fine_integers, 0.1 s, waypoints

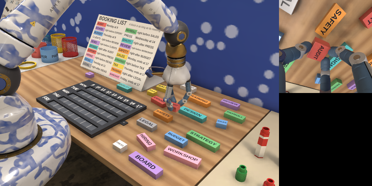R 571 -147 79, 13 1 -99, 99 11 13, 26, tips 0 -35 147, 12 7 147, -12 7 147. Base. Camera -114 -608 514, 66 61 -44, 68 -73 1
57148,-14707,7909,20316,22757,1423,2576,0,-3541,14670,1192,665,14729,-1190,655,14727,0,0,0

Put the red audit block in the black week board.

56288,-7480,8183,20362,22814,1383,1149,0,-2695,14430,1100,214,14652,-1100,120,14579,28,0,3
